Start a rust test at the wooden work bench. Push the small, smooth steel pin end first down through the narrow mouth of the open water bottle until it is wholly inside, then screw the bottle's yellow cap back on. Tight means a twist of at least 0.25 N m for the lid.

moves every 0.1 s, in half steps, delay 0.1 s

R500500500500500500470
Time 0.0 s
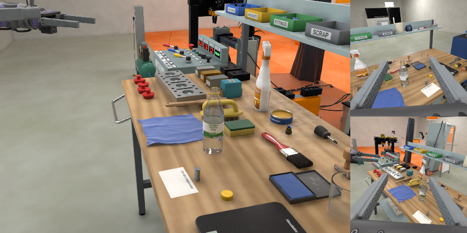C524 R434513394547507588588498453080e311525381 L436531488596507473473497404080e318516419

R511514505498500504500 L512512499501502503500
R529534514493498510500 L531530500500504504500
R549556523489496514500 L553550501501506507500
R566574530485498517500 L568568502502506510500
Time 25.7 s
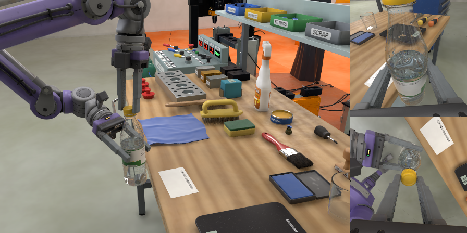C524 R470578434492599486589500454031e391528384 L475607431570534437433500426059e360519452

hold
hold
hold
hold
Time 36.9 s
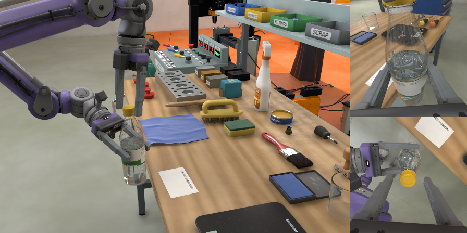C524 R470578434489599488575500434060e392529384 L475606431571534438434500424059e359519452

R494480495
R489470490
R485466484
R480472464 L511486510500498500500
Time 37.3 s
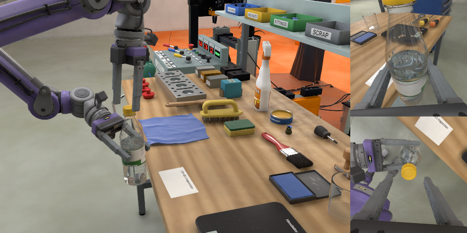C524 R468573432489599488575500434060e390527383 L475606431571534438434500425059e360519452

R473480440 L526470519500496500500
R468486424 L548464534500492500500
R467488422 L569470551500488500500
R472490433 L581482561500486500500
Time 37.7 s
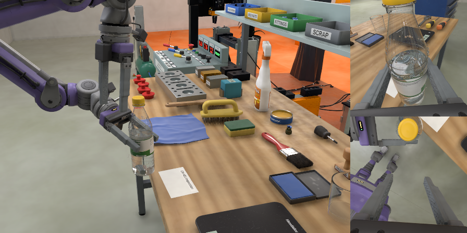C524 R461569418489599488575500434060e380520373 L485600438574535442439500421059e361520452

R480494450 L585492563498486499500
R489496472 L583498562498486499500
R496498489 L583498562500486500500
R499498497 L584498565500486500500
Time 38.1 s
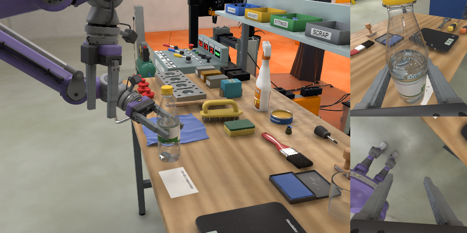C524 R459568411489599488575500434060e375517369 L503599452579534450447499415059e371526457

L583498562500486500500
L583498562500486500500
L581498561500486500500
R498500499 L573500555500486500500
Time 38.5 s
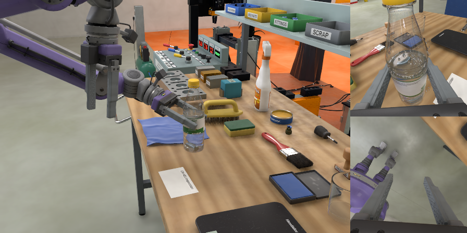C524 R459568410489599488575500434060e375517369 L521599466584535458455499411059e381534461

L558504546500486500500
L542510533
L527518522498496499500
L514526511
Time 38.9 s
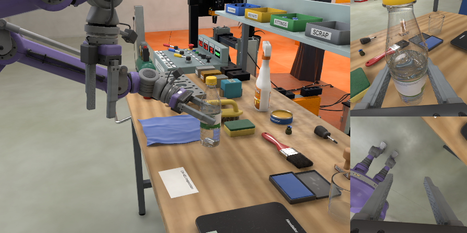C524 R459568410489599488575500434060e375517369 L532602474586534463461499408059e388541464

L506532505500498500500
L504528502
L502520501
L500512500
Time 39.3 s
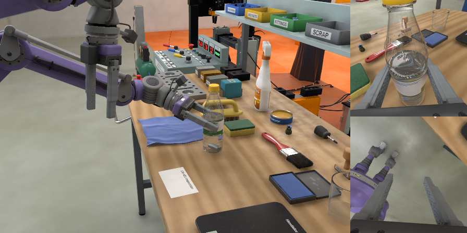C524 R459568410489599488575500434060e375517369 L533608474587534464462499408059e391545465

L499504502
hold
hold
hold
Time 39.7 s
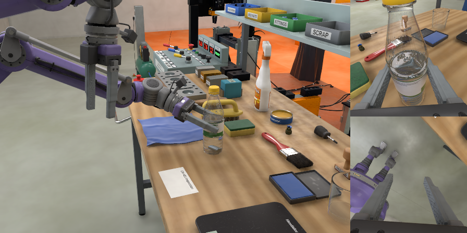C524 R459568410489599488575500434060e375517369 L533609474587534464462499408059e391545465

hold
hold
hold
hold
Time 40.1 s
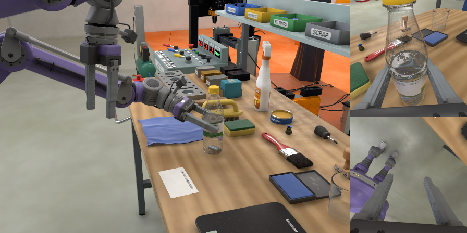C524 R458568410489599488575500434060e375517369 L533609474587534464462499408059e391545465

hold
hold
L500502500500500500521
hold
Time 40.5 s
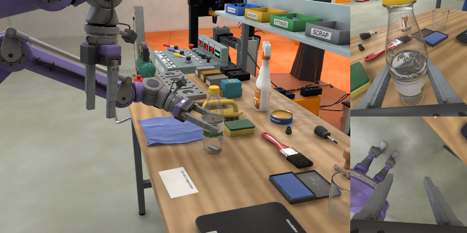C524 R458568410489599488575500434060e375517369 L533609474587534464462499408059e391545465

hold
hold
hold
hold
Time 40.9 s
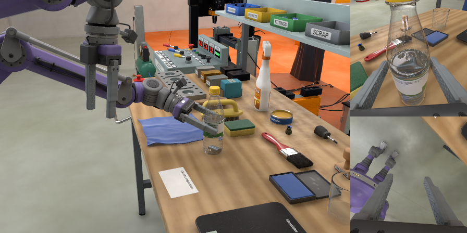C524 R459568410489599488575500434060e375517369 L533609475587534464462499408080e391545465

L492496503
L478492509
L461486517
L448480521
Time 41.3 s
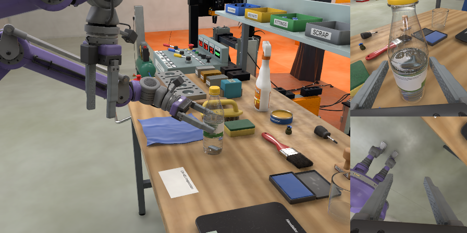C524 R459568410489599488575500434060e375517369 L528608476587534464462499408080e388542466

L440474527
L436468527
L435462529
L433454528
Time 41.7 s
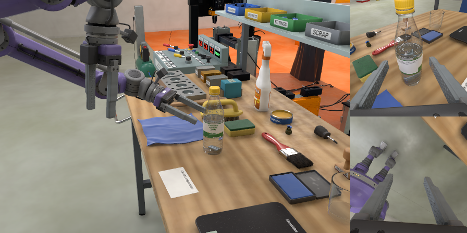C524 R459568410489599488575500434060e375517369 L515601482587534464462499408080e378533465

L439454526
L452462521
L470476512
L488490506
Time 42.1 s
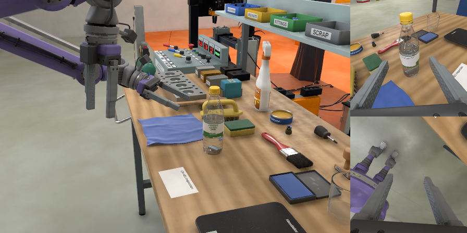C524 R458568410489599488575500434060e375517369 L504593487587534464462499408080e370526464

L497498501
hold
L500500500
hold
